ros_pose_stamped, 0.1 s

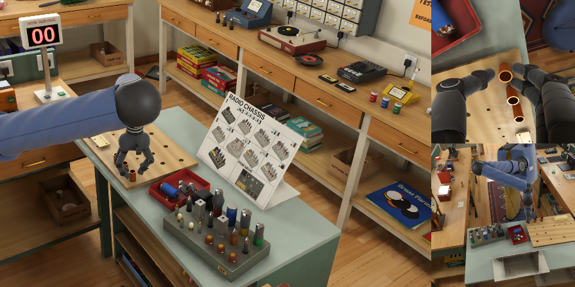R 427 -631 62, 4 5 -100, -35 94 4, 28, tips 0 -26 177, 15 24 178, -15 25 178. Base. Camera -1025 -982 1127, 85 3 -53, 8 -99 6
pose: {position: {x: 0.4265, y: -0.6313, z: 0.0621}, orientation: {x: -0.178, y: 0.984, z: 0.023, w: 0.024}}
gripper: {position: 0.0281}
thumb: {thumb_x: 0.0000, thumb_y: -0.0261, thumb_z: 0.1766}
index: {index_x: 0.0152, index_y: 0.0244, index_z: 0.1782}
middle: {middle_x: -0.0152, middle_y: 0.0247, middle_z: 0.1780}
base: {forward: 0.0000, left: 0.0000, turn_left: 0.000}

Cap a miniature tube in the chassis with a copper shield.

pose: {position: {x: 0.4264, y: -0.6314, z: 0.0626}, orientation: {x: -0.178, y: 0.984, z: 0.023, w: 0.024}}
gripper: {position: 0.0257}
thumb: {thumb_x: 0.0000, thumb_y: -0.0236, thumb_z: 0.1767}
index: {index_x: 0.0152, index_y: 0.0218, index_z: 0.1783}
middle: {middle_x: -0.0152, middle_y: 0.0222, middle_z: 0.1779}
